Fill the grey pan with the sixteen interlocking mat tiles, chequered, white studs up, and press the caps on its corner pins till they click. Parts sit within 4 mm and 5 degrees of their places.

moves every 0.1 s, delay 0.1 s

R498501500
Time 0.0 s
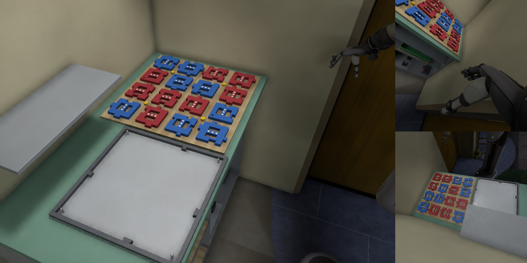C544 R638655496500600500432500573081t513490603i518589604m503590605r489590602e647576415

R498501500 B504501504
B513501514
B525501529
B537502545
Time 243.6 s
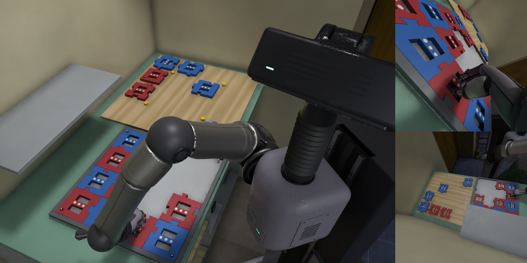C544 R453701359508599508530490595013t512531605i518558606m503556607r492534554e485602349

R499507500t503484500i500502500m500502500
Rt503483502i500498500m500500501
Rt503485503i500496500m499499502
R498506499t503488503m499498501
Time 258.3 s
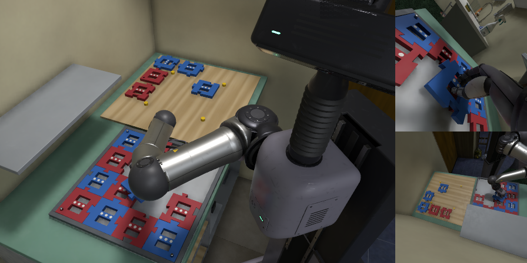C544 R458691392492599493441490420011t513531605i518556606m504555607r492534554e474627346

R512508482499478499500
R512508485500480499500
R510509488500483500500
R508509492500486500500
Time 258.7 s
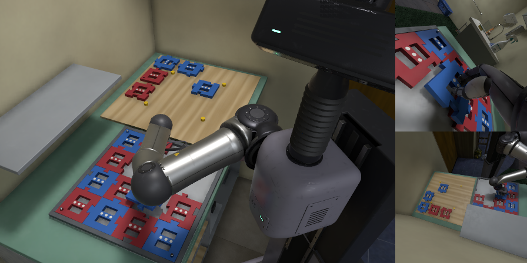C544 R463693386494599491462490408011t513531605i518556606m504555607r492534554e475630344

R505509495
R502508497
R500507498
R499506499
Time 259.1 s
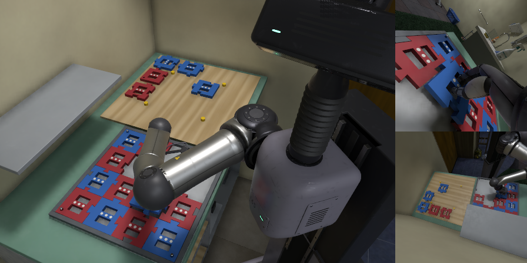C544 R464695385495599491469490406011t513531605i518556606m504555607r492534554e476632343

hold
hold
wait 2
R499502500
R498503500500501501500e498492502
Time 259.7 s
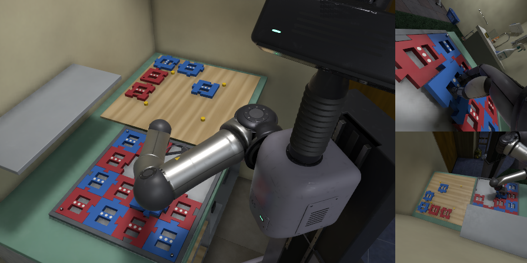C544 R464696385495599491469490406011t513531605i518556606m504555607r492534554e476632343

Re497489504
hold
R499502500e498490502
hold
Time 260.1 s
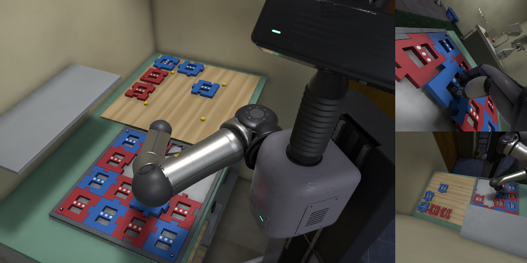C544 R464696385494599491468489406011t513531605i518556606m504555607r492534554e475630344

hold
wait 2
R500502499
Re499492501
R500503499e498489502
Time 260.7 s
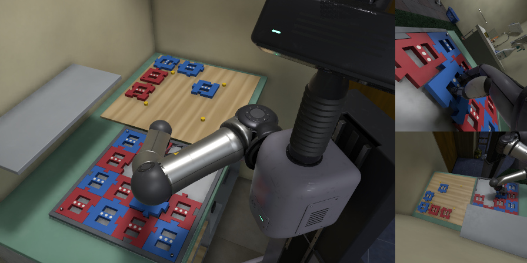C544 R464697385494599491468489406011t513531605i518556606m504555607r492534554e475629344

R499503499e497487504
R499504500e497487505
R499504500e497489506
hold
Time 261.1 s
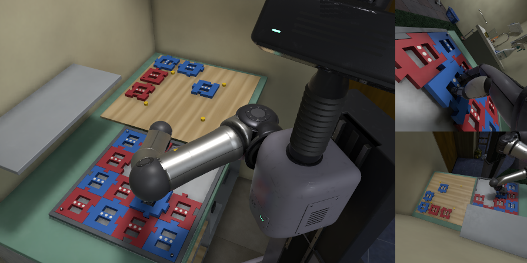C544 R464697384494599491468489406011t513531605i518556606m504555607r492534554e474626346

R499502500
hold
hold
Re500494501
Re499491503
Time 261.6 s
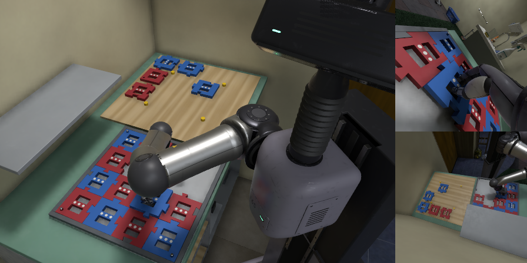C544 R464698384494599491468489406011t513531605i518556606m504555607r492534554e473625346

Re498488505
hold
Re498487505
hold
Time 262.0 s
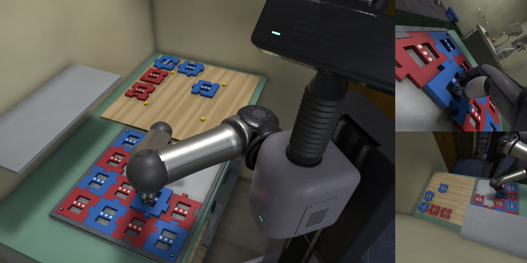C544 R464698384494599491468489406011t513531605i518556606m504555607r492534554e473623347

Re499489504
hold
hold
hold
